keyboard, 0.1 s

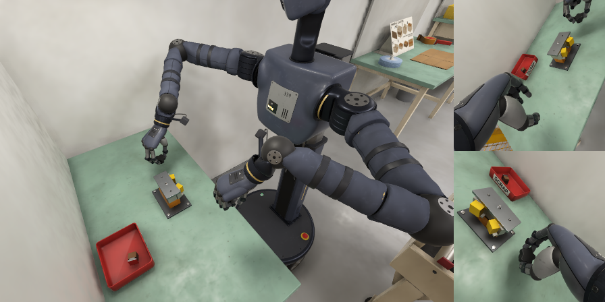R -277 632 650, 0 100 0, -60 0 -80, 25, tips 16 25 124, 25 64 126, 6 66 125, -10 42 57, -22 41 51. L 3 534 373, 0 100 -1, 100 0 5, 22, tips 15 -21 124, 16 -73 125, 7 -43 74, -10 -40 66, -22 -39 59. Base. Camera 737, -1 68 74, 100 1 0

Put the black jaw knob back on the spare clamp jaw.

R> d1 r6 s2 q4 x15 ring -1 1 0 L> x1
